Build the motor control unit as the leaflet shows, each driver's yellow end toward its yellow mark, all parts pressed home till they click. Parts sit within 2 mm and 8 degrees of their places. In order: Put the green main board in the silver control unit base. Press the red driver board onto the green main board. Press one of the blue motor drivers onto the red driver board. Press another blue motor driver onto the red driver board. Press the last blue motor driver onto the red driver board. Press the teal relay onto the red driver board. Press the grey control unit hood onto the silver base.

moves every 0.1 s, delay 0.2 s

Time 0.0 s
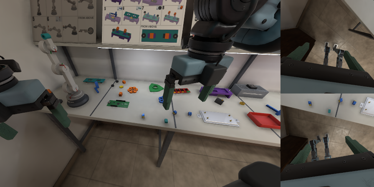C538 R530550299500600499596500526110e605514294 L434558284501600500596499527110e374518237 E484538

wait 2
B501497498
B502494497
B503491495
B504488494
B505485492
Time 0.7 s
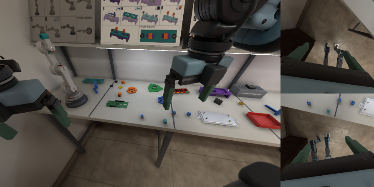C538 R530550299500600499596500526110e604514294 L434558284501600500596499527110e374518237 E484538

B505482491
B506480489
B507478488
B508475486
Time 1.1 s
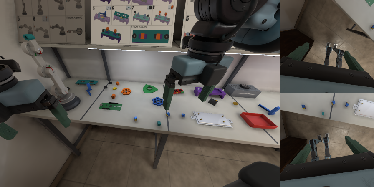C538 R530550299500600499596500526110e604514294 L434558284501600500596499527110e373518236 E484538

B508472485
B509471484
B509469483
B510467482
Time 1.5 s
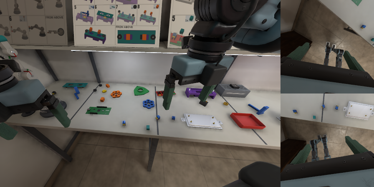C538 R530550299500600499596500526110e603514294 L434558284501600500596499527110e373518235 E484538

B510465482
B511464481
B511463480
B512462479
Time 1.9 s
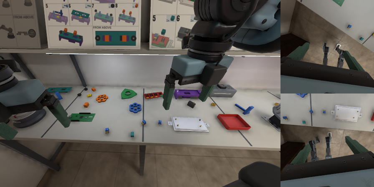C538 R530550299500600499596500526110e602514294 L434558284501600500596499527110e372518235 E484538

B512461479
B511461479
B511461479
B512461479
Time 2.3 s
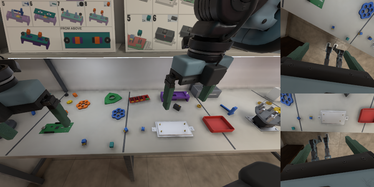C538 R530550299500600499596500526110e602514294 L434558284501600500596499527110e372518235 E484538

B512461479
B512461479
B511462480
B511462480
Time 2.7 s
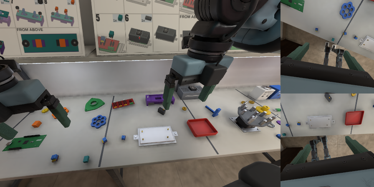C538 R530550299500600499596500526110e602514294 L434558284501600500596499527110e372518235 E484538

B511464481
B511465481
B510467482
B509468483
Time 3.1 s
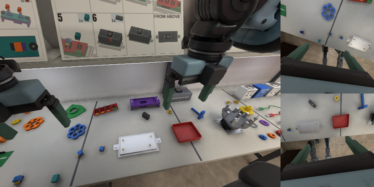C538 R530550299500600499596500526110e602514294 L434558284500600500596499527110e372518235 E484538

B509470484
B509472485
B508475486
B507477487
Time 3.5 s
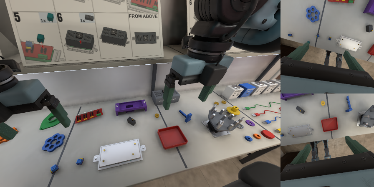C538 R530550299500600499596500526110e603514294 L434558284500600500596499527110e373518235 E484538

B506479489
B506482491
B505485492
B504487493
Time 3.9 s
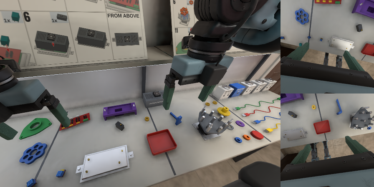C538 R530550299500600499596500526110e603514294 L434558284500600500596499527110e373518236 E484538

B503490494
B502493496
hold
hold
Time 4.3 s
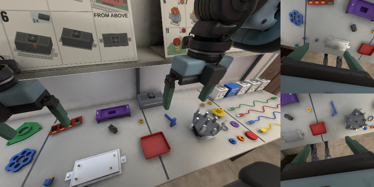C538 R530550299500600499596500526110e604514294 L434558284500600500596499527110e374518237 E484538

hold
hold
hold
E501500
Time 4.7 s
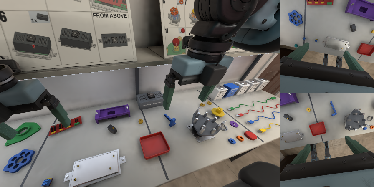C538 R530550299500600499596500526110e605514294 L434558284501600500596499527110e375518237 E484538

E514504
E541511
E575521
E602528
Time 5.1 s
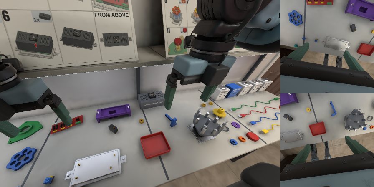C538 R531550299500600499597500525110e606514293 L435558285501600500597499525110e375518239 E485538

E614532
E607530
E581522
hold
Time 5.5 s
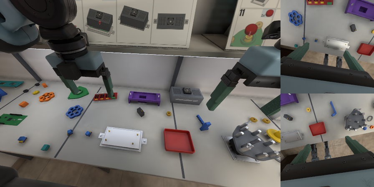C544 R554548283500600499599500488110e622512250 L460556305501600500599499488110e387515284 E507544

hold
hold
hold
hold
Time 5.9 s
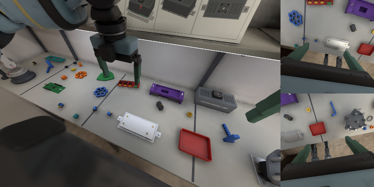C548 R567546266500600499592500461110e622510215 L482554313501600500592499461110e406514313 E523549

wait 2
L489504504500504500466
L477508508500508500500
L465513512500512500500
L457516515500516500500
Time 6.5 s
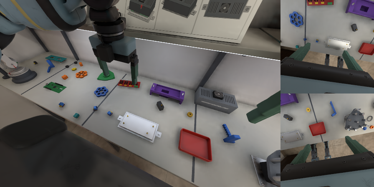C548 R567546266500600499592500460110e622510215 L479555315501600500590499457096e405515314 E523549

L451519517500519500500
L448520518500520500500e456522476
L446520519500520501500
L447519518500519501500
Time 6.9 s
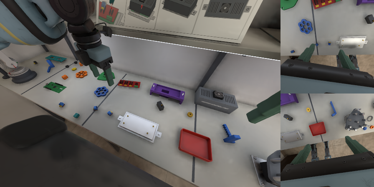C548 R567546266500600499592500460110e622510215 L460563322501600500577499436076e389525308 E523549

L447520519500520501500
L446520519500520501500
L447520519500520500500
L447519519500520500500
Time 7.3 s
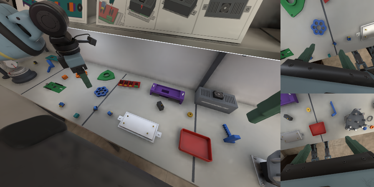C548 R567546266500600499592500460110e622510215 L437571330501600500554499416076e372534296 E523549

L447519519500520501500
L447520519500520501500
L447520518500520500500
L447520519500520500500
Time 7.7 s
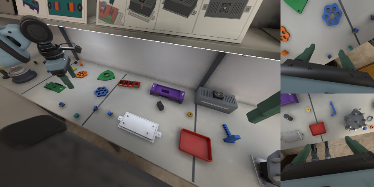C548 R567546266500600499592500460110e622510215 L413580339500600499527499404076e363540284 E523549

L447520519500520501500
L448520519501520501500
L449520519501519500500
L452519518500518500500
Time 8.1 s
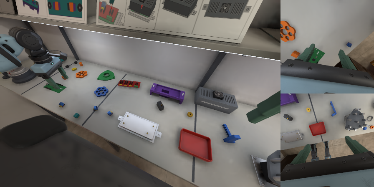C548 R567546266500600499592500460110e622510215 L390589347500600499497499400076e359542278 E523549

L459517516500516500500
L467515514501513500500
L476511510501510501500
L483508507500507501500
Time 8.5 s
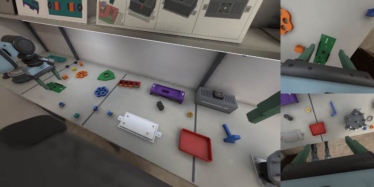C548 R567546266500600499592500460110e622510215 L370597354501600499472499404076e359543278 E523549

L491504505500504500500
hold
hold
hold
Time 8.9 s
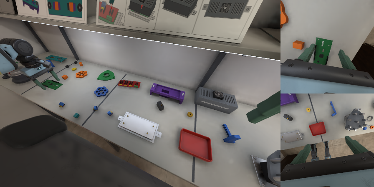C548 R567546266500600499592500460110e622510215 L363600357500600499463499407076e360543280 E523549

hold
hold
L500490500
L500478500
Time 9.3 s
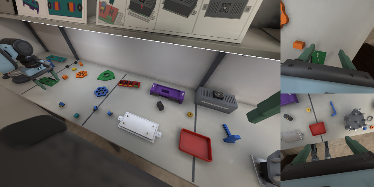C548 R567546266500600499592500460110e622510215 L363600357500600500463500407076e360543280 E523549

L501470501
L501469501
L500474500
L500482500
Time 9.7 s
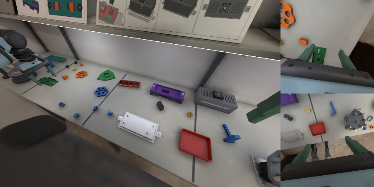C548 R567546266500600499592500460110e622510215 L363592357500600500463500407076e360543280 E523549

L500491500
L500497500
hold
L500500500501500500500
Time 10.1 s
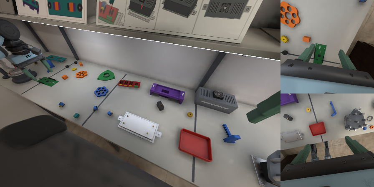C548 R567546266500600499592500460110e622510215 L363583357500600500463500407076e361542281 E523549

hold
hold
B500501500
B500505500
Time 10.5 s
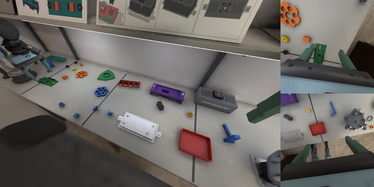C548 R567546266500600499592500460110e622510215 L363583357500600500463500407076e360542281 E523549

B500513500
B500521500
B500526500
B500527500
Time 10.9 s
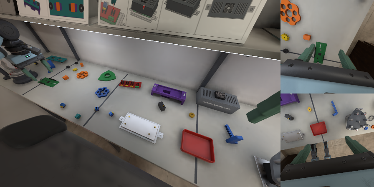C548 R567546266499600499592500460110e622510215 L363583357500600501463500407076e360542281 E523549

B500524500
B500517500
B500508500
hold
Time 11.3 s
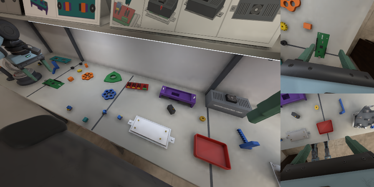C548 R567546266500600499592500460110e624510214 L364584357500600500463500407076e362542280 E523549

hold
hold
hold
hold
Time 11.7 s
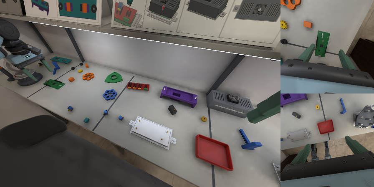C548 R567546266500600499592500460110e622510215 L363583357500600500463500407076e360542281 E523549

hold
hold
L499511503
L497522507
L497530509
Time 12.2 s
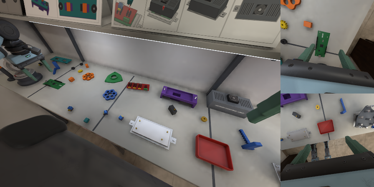C548 R567546266500600499592500460110e622510215 L363583357500600500463500407076e360542281 E523549

L497531510
L497526508
L497519505
L499510503
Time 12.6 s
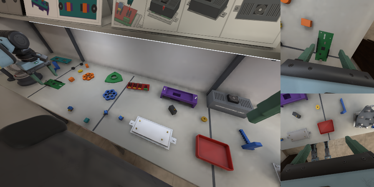C548 R567546266500600499592500460110e622510215 L362595360500600500463500407076e362543283 E523549

hold
hold
hold
L494499503
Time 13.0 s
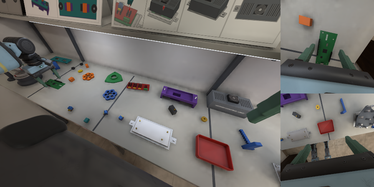C548 R567546266500600499592500460110e622510215 L362600362500600500463500407076e363544285 E523549

L490499506500499500500
L490500507
L492501506
L495501503
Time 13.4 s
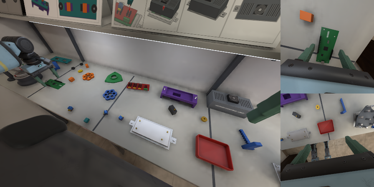C548 R567546266500600499592500460110e622510215 L359600364500600500464500407076e364544286 E523549

hold
L500500500
hold
L500501500
L500507500
